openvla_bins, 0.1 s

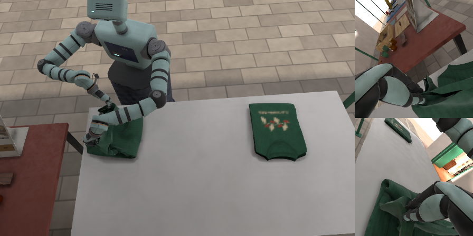R -388 -77 1355, 9 53 85, 81 45 -37, 0, tips 13 32 106, 19 44 106, 1 44 106. L -430 128 1239, 10 47 88, 94 -33 7, 1, tips 14 -30 106, 19 -43 106, 5 -43 107. Base. Camera 1284, -4 -50 -87

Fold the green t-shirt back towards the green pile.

136 124 120 128 120 119 1 128 128 128 128 128 128 128 128 128 136 125 119 127 128 135 0 128 128 128 128 128 128 128 128 128 128 128 128
